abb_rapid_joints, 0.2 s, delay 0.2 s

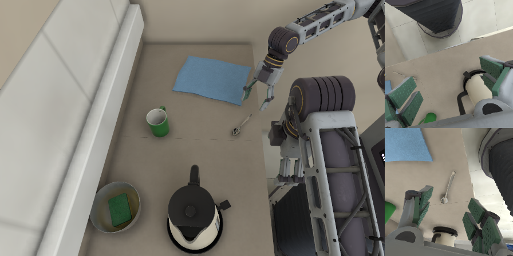R joints 45 102 -44 132 110 -58 -25, 439 -318 103, 28 41 -87, -82 57 1, 70. L joints 105 25 -73 104 109 -109 85, 430 3 277, 0 0 -100, 0 100 0, 112. Torso joints 304. Camera 603 253 810, 8 -53 -85, -100 -7 -5
T_ROB_R: MoveAbsJ [45.1,102.0,-43.7,132.4,109.9,-58.2,-25.2], vmax, fine, tool0;
T_ROB_R: g_MoveTo 70.0;
T_ROB_L: MoveAbsJ [104.6,24.6,-72.7,103.9,109.4,-108.8,84.6], vmax, fine, tool0;
T_ROB_L: g_MoveTo 112.0;
Set_torso [303.9];

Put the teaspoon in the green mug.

T_ROB_R: MoveAbsJ [41.9,95.5,-44.0,131.4,102.3,-57.6,-20.8], vmax, fine, tool0;
T_ROB_R: g_MoveTo 20.8;
